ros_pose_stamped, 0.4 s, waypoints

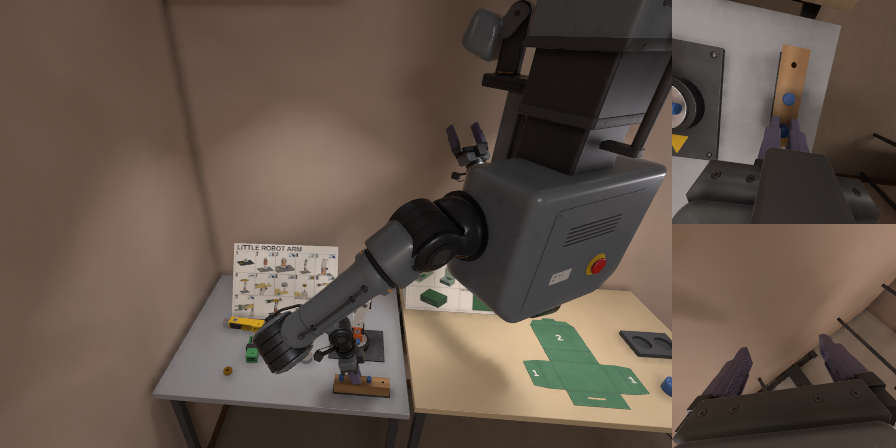R 502 -247 735, 68 0 73, 0 100 0, 94. L 241 250 63, -13 -23 -97, -87 48 0, 14. Base. Camera -361 591 1017, 79 -35 -50, -40 -92 1
right_pose: {position: {x: 0.5024, y: -0.2472, z: 0.7352}, orientation: {x: 0.002, y: 0.366, z: 0.000, w: 0.931}}
right_gripper: {position: 0.0940}
left_pose: {position: {x: 0.2406, y: 0.2500, z: 0.0627}, orientation: {x: 0.503, y: -0.854, z: 0.067, w: 0.113}}
left_gripper: {position: 0.0143}
base: {forward: 0.0000, left: 0.0000, turn_left: 0.000}

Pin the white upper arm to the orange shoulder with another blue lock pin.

left_pose: {position: {x: 0.2471, y: 0.2452, z: 0.1226}, orientation: {x: 0.477, y: -0.866, z: 0.119, w: 0.088}}
left_gripper: {position: 0.0000}
